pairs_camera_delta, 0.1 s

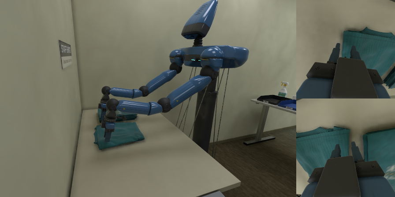R -365 158 1230, -16 98 9, -34 -14 93, 37. L -254 242 939, -24 92 31, -34 -38 86, 36. Base. Camera 571, 3 -96 -27

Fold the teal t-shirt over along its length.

R: position x=-11 y=+6 z=-1 rotation rx=-0.9 ry=+0.1 rz=-0.4 | L: position x=-11 y=+7 z=-2 rotation rx=+0.8 ry=+0.4 rz=+0.4 | base forward=+0 left=+0 turn_left=+0.0
